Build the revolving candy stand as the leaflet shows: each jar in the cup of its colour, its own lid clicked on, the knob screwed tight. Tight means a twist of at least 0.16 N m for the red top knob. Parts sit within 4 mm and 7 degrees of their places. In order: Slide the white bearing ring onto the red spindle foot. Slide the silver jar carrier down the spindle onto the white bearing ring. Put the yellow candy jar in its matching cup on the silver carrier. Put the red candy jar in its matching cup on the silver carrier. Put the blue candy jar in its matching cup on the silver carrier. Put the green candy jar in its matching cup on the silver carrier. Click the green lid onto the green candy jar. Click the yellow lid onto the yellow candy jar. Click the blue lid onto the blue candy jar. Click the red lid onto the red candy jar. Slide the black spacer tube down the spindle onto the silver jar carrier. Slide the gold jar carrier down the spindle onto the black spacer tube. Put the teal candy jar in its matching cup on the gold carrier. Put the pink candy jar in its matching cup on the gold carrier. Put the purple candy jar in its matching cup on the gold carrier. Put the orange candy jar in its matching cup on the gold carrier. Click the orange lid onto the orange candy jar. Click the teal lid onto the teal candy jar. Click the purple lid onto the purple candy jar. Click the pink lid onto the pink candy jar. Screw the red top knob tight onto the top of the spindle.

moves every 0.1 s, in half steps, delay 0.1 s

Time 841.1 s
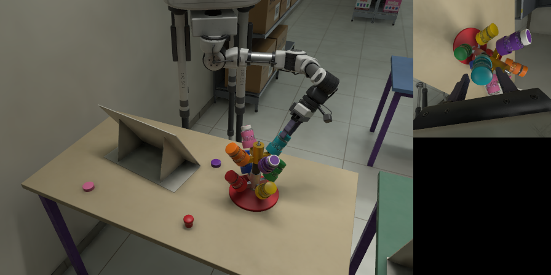C536 R569665481446582480451451428060e595633581

R485436510507494487508
R444438506508490483500
R408450503508488479500
R385464501509486475500e482418482
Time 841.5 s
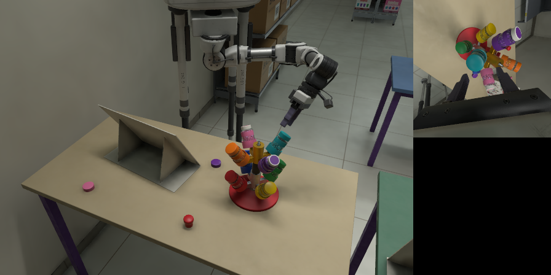C536 R563652483456588482450459423068e594621581

R378484508511484475500
R375502519511482473500
R383522534509482471500e479448472
R393538549509482471500e482468468
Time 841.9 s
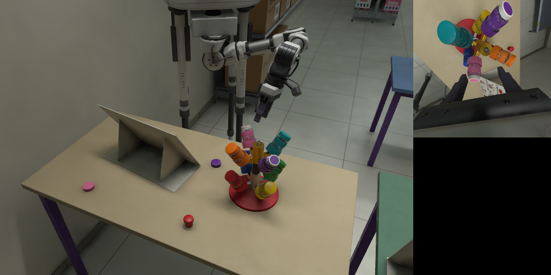C536 R541650485473595484453472416068e590608577

R410558559507482471500e487494461
R425578563506480469500e488508451
R436592560504480469500e485516439
R444600555504480469500e476504428
